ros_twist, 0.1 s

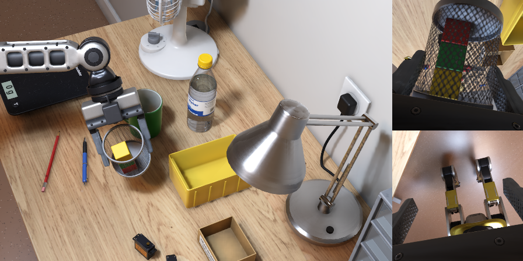R 341 13 372, 0 0 -100, 0 -100 0, 110. L 307 572 156, 46 -36 -81, 81 54 22, 79. Camera 651 -186 1176, -17 64 -75, 95 32 6

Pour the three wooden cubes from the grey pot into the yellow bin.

right_twist: {linear: {x: 0.000, y: 0.000, z: 0.000}, angular: {x: 0.00, y: 0.00, z: 0.00}}
right_gripper: {position: 0.110}
left_twist: {linear: {x: 0.073, y: 0.069, z: 0.040}, angular: {x: 0.66, y: 0.00, z: -0.17}}
left_gripper: {position: 0.068}
